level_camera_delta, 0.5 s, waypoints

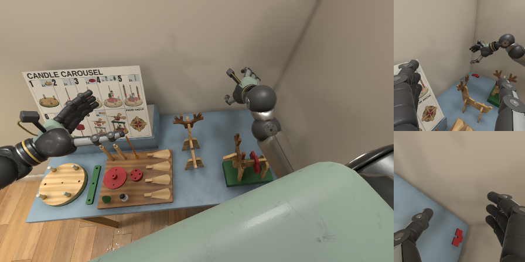R 158 473 521, -5 56 83, 65 -61 45, 91, tips 0 -55 145, 23 54 147, 0 54 147, -23 54 147. L -246 363 287, 73 7 68, 68 5 -73, 126, tips 0 76 145, 23 -74 147, 0 -74 147, -23 -74 147. Base. Camera 778, 0 83 55, 100 0 0

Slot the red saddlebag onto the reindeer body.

R620589536464478441503t500498500i500501500m500501500r500501500 L500500501 B500500500
